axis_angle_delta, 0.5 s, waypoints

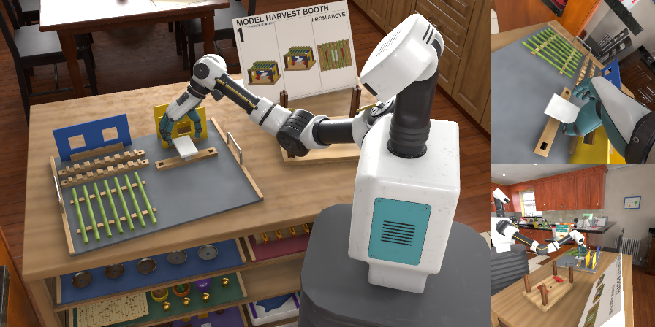R 599 -384 97, -2 3 -100, 79 61 1, 68, tips 15 6 124, 21 88 125, 4 88 125, -12 89 121, -28 90 109. Base. Camera 57 818 1076, 22 -74 -64, -96 -27 -2

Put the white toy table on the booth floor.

position: 0.1 -0.2 -3.0; rotation: -0.53 0.43 0.73 0.7; gripper: 6.8; thumb: 0.0 0.0 0.0; index: 0.0 0.0 0.0; middle: 0.0 0.0 0.0; ring: 0.0 0.0 0.0; little: 0.0 0.0 0.0
base: 0.0 0.0 0.0
